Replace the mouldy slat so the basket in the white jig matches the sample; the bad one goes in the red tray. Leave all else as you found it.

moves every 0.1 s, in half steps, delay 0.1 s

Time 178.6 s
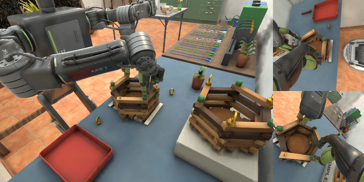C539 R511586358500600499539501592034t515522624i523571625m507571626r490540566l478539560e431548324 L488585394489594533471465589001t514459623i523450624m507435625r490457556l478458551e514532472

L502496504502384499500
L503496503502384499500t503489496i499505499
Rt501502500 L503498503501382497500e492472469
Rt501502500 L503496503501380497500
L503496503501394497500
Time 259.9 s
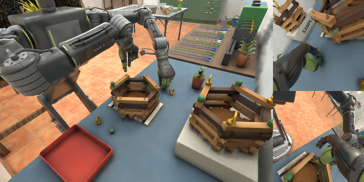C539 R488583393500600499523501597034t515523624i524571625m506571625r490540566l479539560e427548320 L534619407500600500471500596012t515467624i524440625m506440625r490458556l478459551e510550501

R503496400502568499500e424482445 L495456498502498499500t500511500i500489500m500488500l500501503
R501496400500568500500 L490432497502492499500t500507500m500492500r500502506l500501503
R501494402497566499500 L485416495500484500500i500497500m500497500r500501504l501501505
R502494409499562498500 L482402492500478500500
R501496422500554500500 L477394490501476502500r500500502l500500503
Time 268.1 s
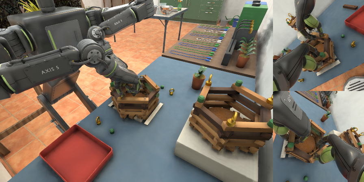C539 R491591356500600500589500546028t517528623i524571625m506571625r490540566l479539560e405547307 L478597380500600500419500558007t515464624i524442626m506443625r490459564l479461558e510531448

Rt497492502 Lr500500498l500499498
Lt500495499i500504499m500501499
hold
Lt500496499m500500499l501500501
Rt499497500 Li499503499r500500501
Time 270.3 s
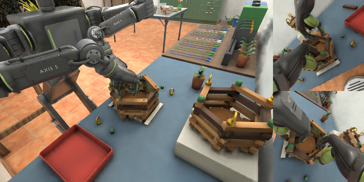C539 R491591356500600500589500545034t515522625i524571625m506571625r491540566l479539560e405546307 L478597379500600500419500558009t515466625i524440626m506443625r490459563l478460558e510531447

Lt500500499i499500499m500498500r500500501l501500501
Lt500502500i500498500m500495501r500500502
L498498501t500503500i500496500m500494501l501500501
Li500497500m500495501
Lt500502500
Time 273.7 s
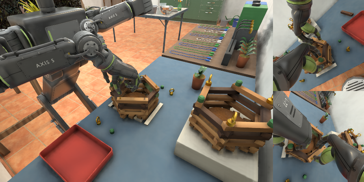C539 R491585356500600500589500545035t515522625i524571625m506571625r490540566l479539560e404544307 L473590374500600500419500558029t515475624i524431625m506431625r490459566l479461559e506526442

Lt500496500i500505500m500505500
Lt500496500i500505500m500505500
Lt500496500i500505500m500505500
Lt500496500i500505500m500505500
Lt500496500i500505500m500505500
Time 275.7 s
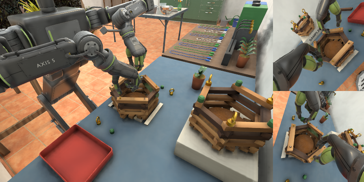C539 R491585356500600500589500545035t515522625i524571625m506571625r490540566l479539560e404544307 L502585400500600500440500580009t515466624i524441626m506442625r490459557l479459551e511532494

L575510567500526500500e468536603
L569528563500528500500e467536584
L551560546500526500500
L530584527499526498500
L515588516499522498500
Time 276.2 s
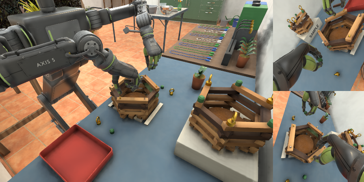C539 R491585356500600500589500545035t515522625i524571625m506571625r490540566l479539560e405544307 L518598415500600500461500592009t515466624i524441626m506442625r490458556l478459551e504543513

L509580511500518500500
L505562507500512500500
L501544502499506498500
L498532501
L496526500
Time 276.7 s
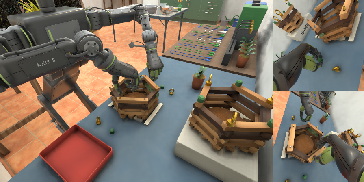C539 R491585356500600500589500545035t515522625i524571625m506571625r490540566l479539560e405544307 L520615417500600500471500596009t515466624i524441626m506442625r490458556l478459551e504548513

L497514499
hold
hold
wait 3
L497496497t502490497r500499499
hold
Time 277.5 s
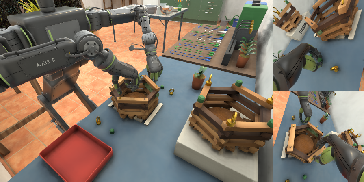C539 R491585356500600500589500545035t515522625i524571625m506571625r490540566l479539560e405544307 L520617416500600500471500596009t515466624i524441626m506442625r490458556l478459551e504549513

hold
hold
L498500501
L498504501
L498508501
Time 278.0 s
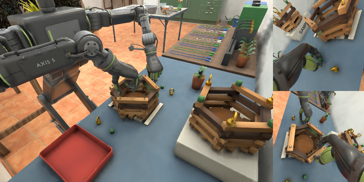C539 R491585356500600500589500545035t515522625i524571625m506571625r490540566l479539560e405544307 L520617416500600500471500596009t516466624i524441626m506442625r490457556l478459551e505549513

L496508500e504496494
L496508500
L497508499
L498508501
L498498501
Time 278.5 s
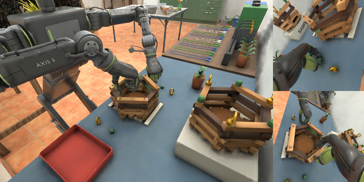C539 R491585356500600500589500545035t515522625i524571625m506571625r490540566l479539560e405544307 L520619416501600500471500596009t516466624i524441625m506442625r490457556l478459551e505549512

hold
hold
hold
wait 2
R499484498500508500500 Lt501493498i499505499m500502500
R501474497500520500500 Lt500497500i500502500m500501500
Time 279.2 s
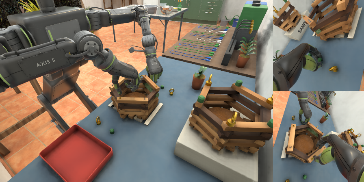C539 R491585356500600500589501545035t515522625i524571625m506571625r490540566l479539560e405543307 L520619416500600500471500596009t516466624i524441625m506442625r490457556l478459551e505549512

R501480497500540500500 Lt500501500i500499500m500499500
R503492497499562498500 L498494501t500503500i500496500m500497500
R505498496499572498500 L498478501t500505500i500494500m500495500
R505498496500574500500 L499456503501500502500t500511499i500488499m500486499r500502504l500500503
R505500496500572500500e539474523 L502434514501498502500t500508500i500491500m500489500r500501503l500501503
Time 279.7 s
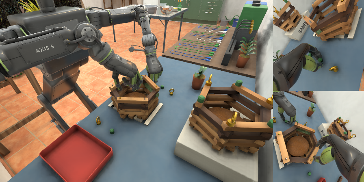C539 R492582355500600500600500496035t515522625i524571625m506571625r490540566l479539560e408538309 L520616416500600500471500596019t515471625i524436626m506438625r490457556l478459551e504548513

R505500496497572499500 L506418530500496500500r500502506l501502506
R505498496497574499500 L511410547500496500500i499499500m500499500r500501504
R505498496500574500500 L514408561500496500500l500500503
R504500494500574500500 L517408569500496500500r500500502l500500502
R504500494500572500500e557490544 L517412569500494500500r500500502l500500502
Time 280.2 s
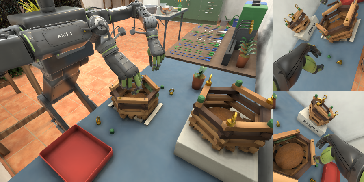C539 R494582354500600500574500433035t515522625i524571625m506571625r490540566l479539560e422533318 L523594429500600500467500594034t515478624i523429625m506429625r490460563l478460558e494545526

R505500496498572501500e552478548 L517416564r500500502
R505500496498572501500e549460556 L515422559502496499500r500500502
R502502495500572500500e546460559 L512440545
R502502495499570498500e538466556 L507458527501498502500r500500501
R502510495500550500500 L503478512
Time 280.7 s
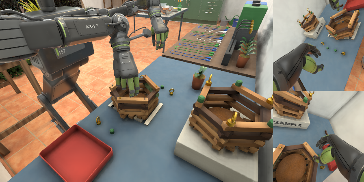C539 R496583353500600500514500401035t515522625i524571625m506571625r490540566l479539560e434525332 L528574444500600500463500593034t515478624i523429625m506429625r490460566l478461559e488545532

R503512497500528500500e519494527 L499492503
R498510496500512500500e510494515
hold
L496498500
hold
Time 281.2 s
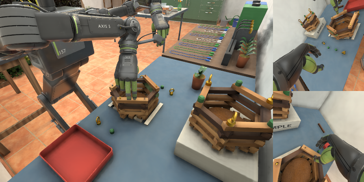C539 R497586352500600500495500400035t515522625i524571625m506571625r490540566l479539560e436524335 L528573445499600500463500593034t515478624i523429625m506429625r490460566l478461559e488545532

hold
hold
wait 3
R495500498
hold
hold
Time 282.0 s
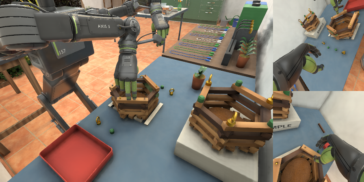C539 R497586352500600500495500400035t515522625i524571625m506571625r490540566l479539560e436524335 L528573445499600500463500593034t515478624i523429625m506429625r490460566l478461559e488545532

hold
R496516500500502500500
R494534502t500506499i500496500m500496500
R494540502
R496532500t500505500i500495500m500496500
R496518500t500503500i500495500m500496500
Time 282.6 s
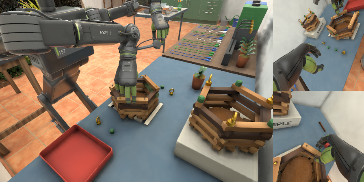C539 R496593352500600500494500400026t515527624i524568625m506568625r490540566l479539560e437529334 L528573445499600500463500593034t515478624i523429625m506429625r490460566l478461559e488545532

Rt500503500i500495500m500496500
R497498499t500504500i500495500m500496500
Ri500495500m500496500
Rt500503500i500495500m500496500
Rt500499500i499500500m500496500
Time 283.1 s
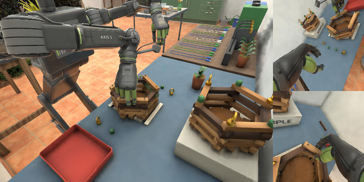C539 R496594352500600500494500400016t515530624i524561626m506562625r490540566l479539560e437529334 L528573445499600500463500593034t515478624i523429625m506429625r490460566l478461559e488545532

Rt500501500i500498500m501500500
Rt500506499i499497499m500499499
Rt501511497i499494498m500497498r500500497l500500497
Rt501511497m499496498
Ri499494498m500495498r500500497
R498490501r500500497l500500498
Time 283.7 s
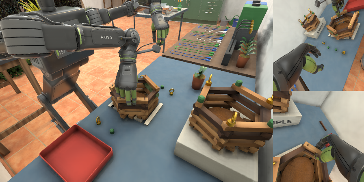C539 R496594352500600500494500400014t515532624i524560626m506561625r490540563l479539557e437529334 L528573445499600500463500593034t515478624i523429625m506429625r490460566l478461559e488545532

R497478499l500500498
R497470499r500500497l501501498
R496470500m499496499r500500497l501501498
R496472500
R497474499r499501498l500500498
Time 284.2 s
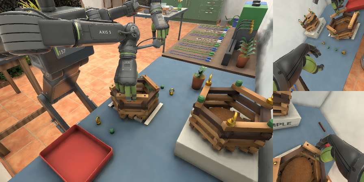C539 R496589352500600500494500400014t515532624i523560626m506561625r491540559l479540554e436526334 L528573445499600500463500593034t515478624i523429625m506429625r490460566l478461559e488545532

R497484499
R497494499
Rr500501499l500501499
hold
hold
R494498481500490500500r500501499l500501499e487490490
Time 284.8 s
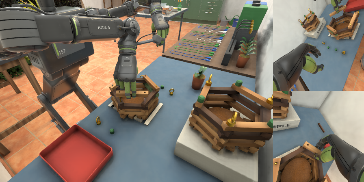C539 R496586352500600500494500400014t515532624i523560626m506561625r490541557l479541552e436525334 L528573445499600500463500593034t515478624i523429625m506429625r490460566l478461559e488545532

R494498457500478500500
R492496426500464500500
R491496402500450500500
R490506394502442499500
R490522394502436499500e409518429
